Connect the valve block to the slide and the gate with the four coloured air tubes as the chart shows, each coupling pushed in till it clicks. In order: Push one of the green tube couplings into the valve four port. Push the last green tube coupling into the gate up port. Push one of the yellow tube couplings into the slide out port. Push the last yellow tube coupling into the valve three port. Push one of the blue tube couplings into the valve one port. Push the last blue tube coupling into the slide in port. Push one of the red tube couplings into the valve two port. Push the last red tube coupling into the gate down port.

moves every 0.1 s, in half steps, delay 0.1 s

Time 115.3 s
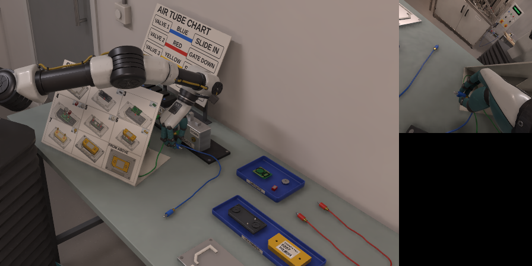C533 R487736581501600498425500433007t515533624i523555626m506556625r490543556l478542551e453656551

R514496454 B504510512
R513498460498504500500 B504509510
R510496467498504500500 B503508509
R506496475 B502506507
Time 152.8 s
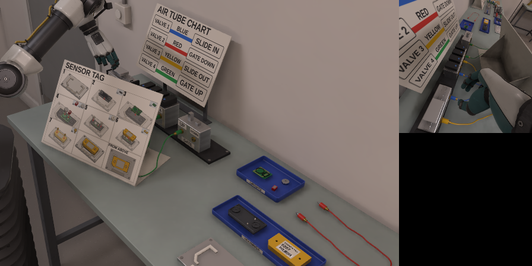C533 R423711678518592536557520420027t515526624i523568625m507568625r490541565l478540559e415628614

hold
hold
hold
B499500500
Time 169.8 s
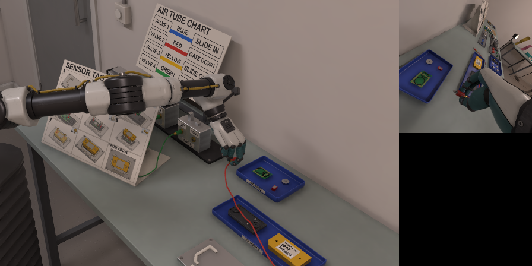C533 R530730556504600502565499424007t514534625i523556626m506555625r490543556l478541551e455658521

B534544489
B530539490
B527534491
B524530492
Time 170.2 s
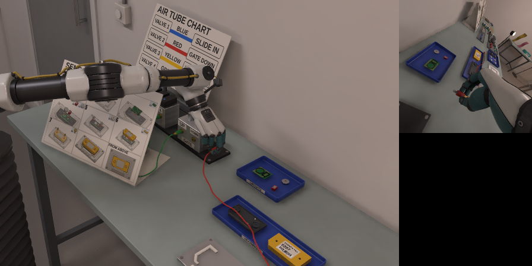C533 R516730570504600502562499421007t514534625i523556626m506555625r490543556l478541551e438658539

B520526493
B516522495
B512517496
B508511497
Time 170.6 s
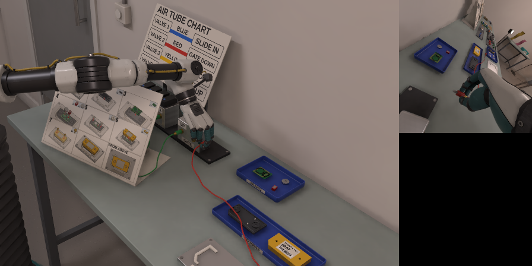C533 R509730576504600502561499420007t514534625i523556626m506555625r490543556l478541551e432658546

B505505498
hold
hold
hold
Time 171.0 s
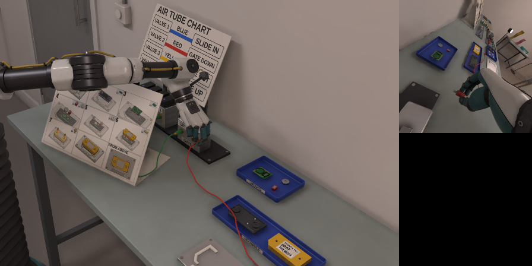C533 R507730578504600502560499420007t514534625i523556626m506555625r490543556l478541551e430658548

hold
hold
hold
hold
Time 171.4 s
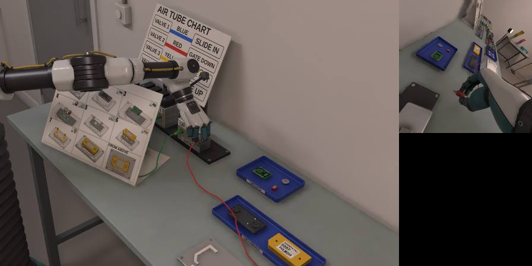C533 R507730578504600502560499420007t514534625i523556626m506555625r490543556l478541551e430658548

hold
hold
hold
R480502525500504502500
R462510554500506502500
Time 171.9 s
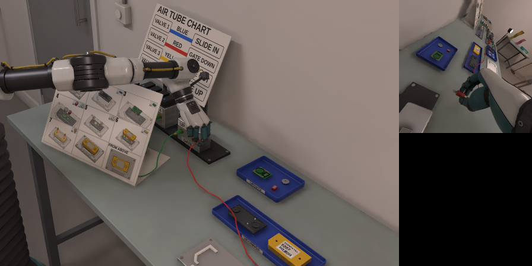C533 R506730579503600502559500419007t514534625i523556626m506555625r490543556l478541551e430657550

R447510574498506502500
R438504579
R434498580500502502500
R434496576
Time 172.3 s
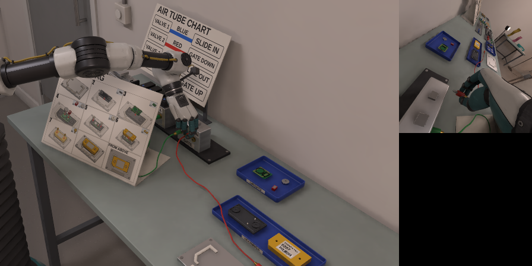C533 R496732593503600501557499418007t514534625i523556626m506555625r490543556l478541551e429652560

R433496574
R433498572
R438498567
R450496556
